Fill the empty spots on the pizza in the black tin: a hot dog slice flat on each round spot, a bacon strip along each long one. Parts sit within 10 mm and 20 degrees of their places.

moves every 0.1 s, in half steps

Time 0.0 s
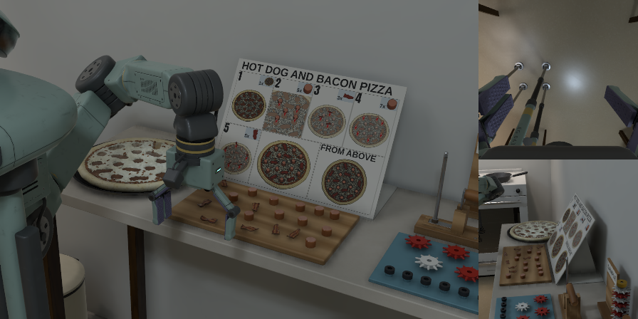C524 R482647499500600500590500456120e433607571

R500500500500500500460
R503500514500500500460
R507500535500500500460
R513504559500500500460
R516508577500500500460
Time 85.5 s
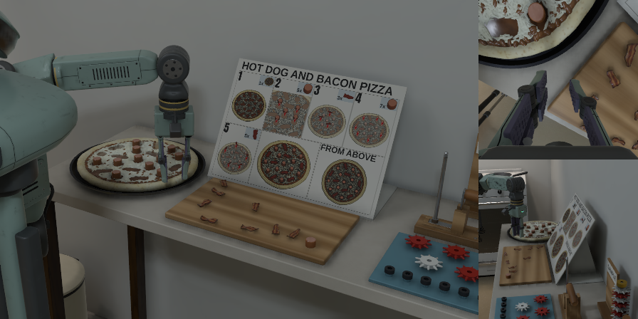C524 R467661585499600500599501513032e377612575

R588500430500494500500e578506524
R591498429499492498500e584490514
R592498430499492498500e591498513
R597498430499492498500e601512514
R594502434500492500500e601510507
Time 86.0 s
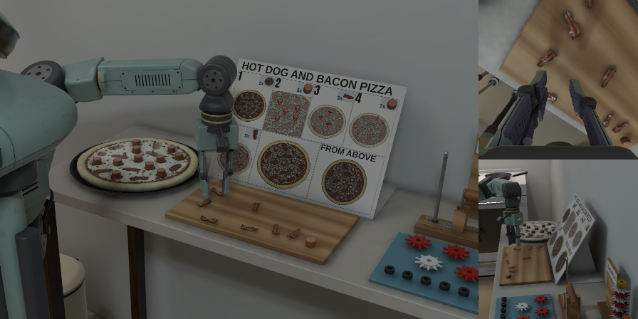C524 R491661567499600499598501520032e400613580

R594500434500492500500e601494494
R591498433502494499500
R593498432501494497500
R595500431501492497500e606518482
R595502436499492498500e607528479
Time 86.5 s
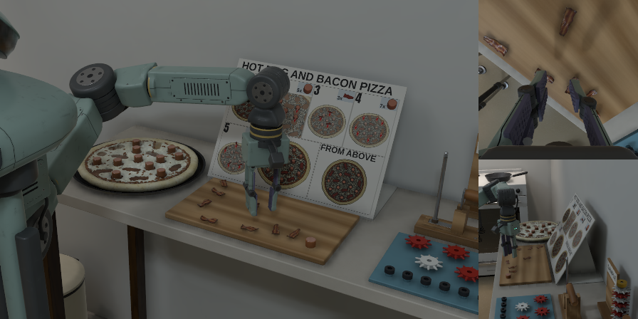C524 R516661549499600500596501527032e427613576

R596508437499492498500
R592516444501494497500
R577520450501494497500
R561522461
R537516476500496500500
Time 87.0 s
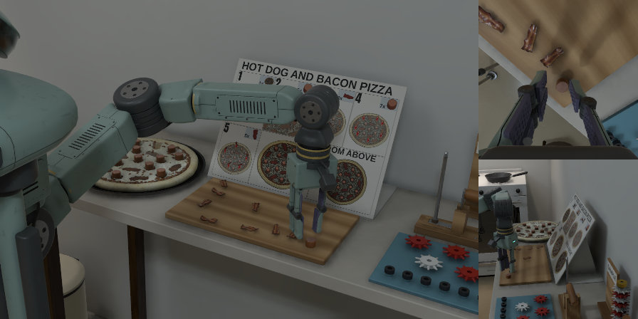C524 R536665536499600500595501531032e451617566

R514508492
R502502499501500497500
hold
hold
R503512501
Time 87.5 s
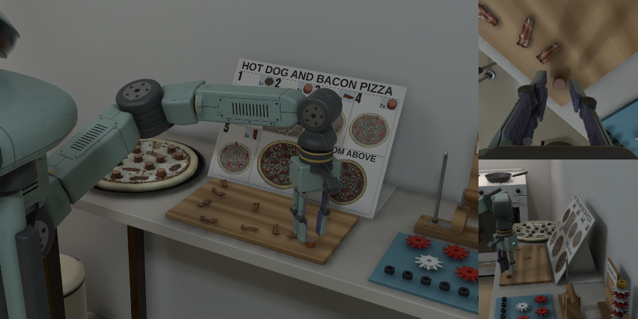C524 R537666535500600500595500532032e452617566

R504524500500500500482
R504524498
R501514497
hold
R499502498
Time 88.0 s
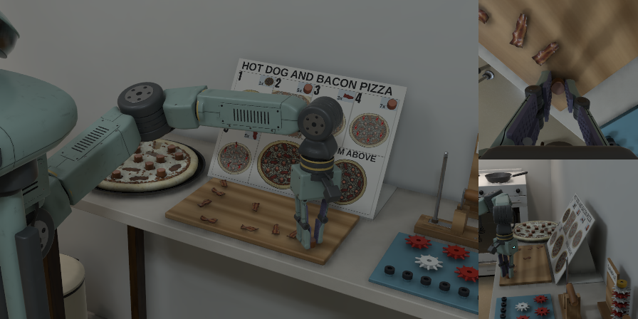C524 R537670535500600500595500532019e453619566

hold
hold
hold
hold
R496476502
R488452507
